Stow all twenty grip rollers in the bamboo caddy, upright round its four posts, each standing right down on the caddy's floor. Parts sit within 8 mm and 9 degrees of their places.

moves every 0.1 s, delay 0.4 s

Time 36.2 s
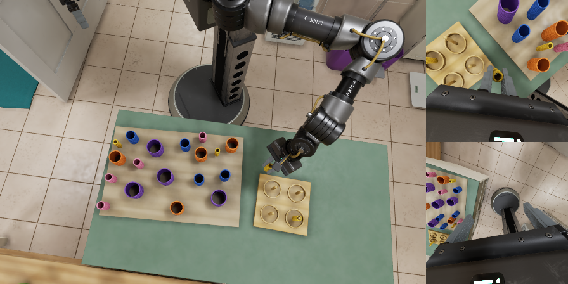C574 R411672397500600500459500591110e414593461 L558743296467592479447500585018e609651359

L526500485500480500500e501506502
L527500485499480500500e501508503
L527500485499481499500e499505499
L526501486500481499500e499504497
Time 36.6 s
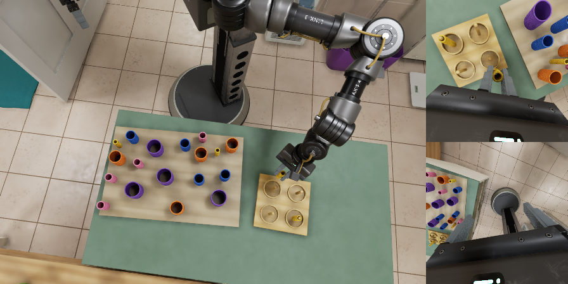C574 R411672397500600500459500591110e414593461 L568743290474592472426500567018e609652361

L524500487500481499500e500504497
L521500488500481500500
L517500491500483500500
L511500494500487500500
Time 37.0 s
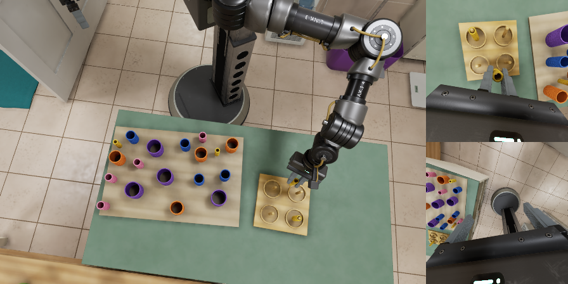C574 R411672397500600500459500591110e413593461 L580743283483592465410500543018e609654361

L506499498500493499500
hold
L500499500
L499500500
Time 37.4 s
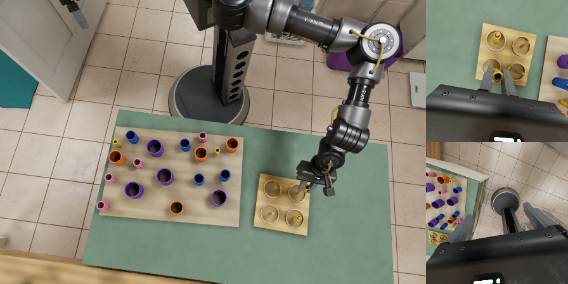C574 R411672397500600500459500591110e413593461 L588744278492592462402500518018e609655360

hold
L500504500
L499511499
L499515499
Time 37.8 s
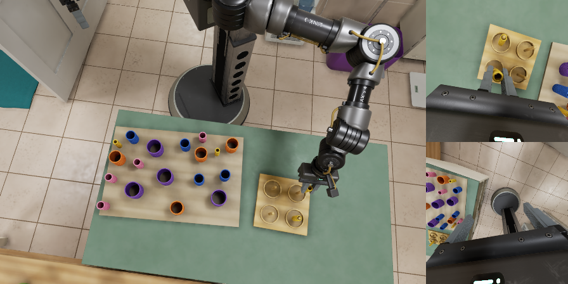C574 R411672397500600500459500591110e413593461 L590743278496592462401500512018e609655359

L500514499
L500514500
L500516500
L500523501e498520498
